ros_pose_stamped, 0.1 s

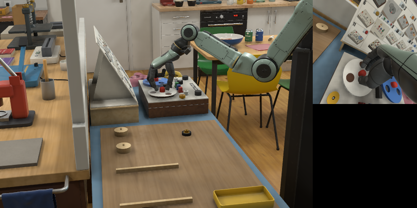R 173 -623 115, 0 1 -100, 38 -93 0, 28, tips 20 34 149, 31 79 150, 8 81 149, -14 48 79. Base. Camera 1725 138 656, -84 -43 -34, -45 89 -2
pose: {position: {x: 0.1733, y: -0.6231, z: 0.1145}, orientation: {x: -0.981, y: -0.193, z: -0.001, w: 0.002}}
gripper: {position: 0.0277}
thumb: {thumb_x: 0.0197, thumb_y: 0.0335, thumb_z: 0.1485}
index: {index_x: 0.0305, index_y: 0.0794, index_z: 0.1497}
middle: {middle_x: 0.0082, middle_y: 0.0812, middle_z: 0.1494}
ring: {ring_x: -0.0138, ring_y: 0.0485, ring_z: 0.0789}
base: {forward: 0.0000, left: 0.0000, turn_left: 0.000}

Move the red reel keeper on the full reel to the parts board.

pose: {position: {x: 0.1733, y: -0.6233, z: 0.1093}, orientation: {x: -0.981, y: -0.193, z: -0.001, w: 0.000}}
gripper: {position: 0.0132}
thumb: {thumb_x: 0.0197, thumb_y: 0.0415, thumb_z: 0.1485}
index: {index_x: 0.0305, index_y: 0.0704, index_z: 0.1496}
middle: {middle_x: 0.0082, middle_y: 0.0722, middle_z: 0.1494}
ring: {ring_x: -0.0139, ring_y: 0.0485, ring_z: 0.0796}
base: {forward: 0.0001, left: 0.0000, turn_left: 0.000}
